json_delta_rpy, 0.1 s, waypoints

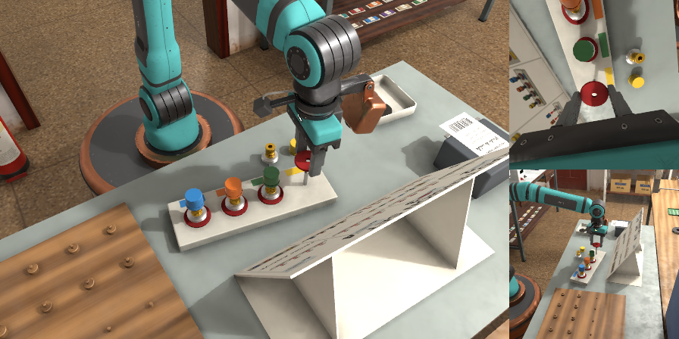R 663 -222 99, 0 0 -100, -80 59 0, 49. Camera 866 -693 664, -36 54 -76, 83 55 -1

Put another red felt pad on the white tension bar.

{"arm": {"position": {"x": -1.1, "y": 0.2, "z": -9.3}, "rotation": {"roll": 0.1, "pitch": 0.0, "yaw": 0.0}, "grip": 0.35}}
